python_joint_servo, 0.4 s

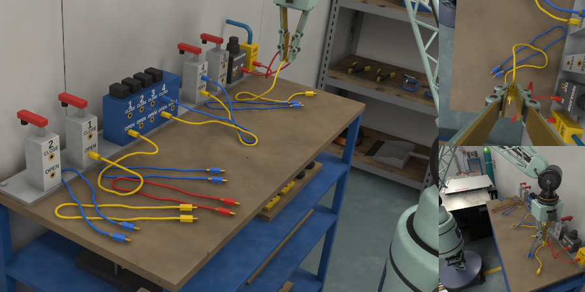R joints 40 42 82 0 55 49, 705 -571 160, 0 -1 -100, 100 1 0, 15. Torso joints 128. Base. Camera -28 1145 823, 42 -77 -48, -85 -52 9
arm.servo_j([0.700, 0.736, 1.437, -0.005, 0.964, 0.860])
arm.gripper.move(0.015)
torso.move(0.128)
base.move(0.000, 0.000, 0.000)

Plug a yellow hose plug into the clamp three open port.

arm.servo_j([0.631, 0.756, 1.397, 0.003, 0.989, 0.182])
arm.gripper.move(0.000)
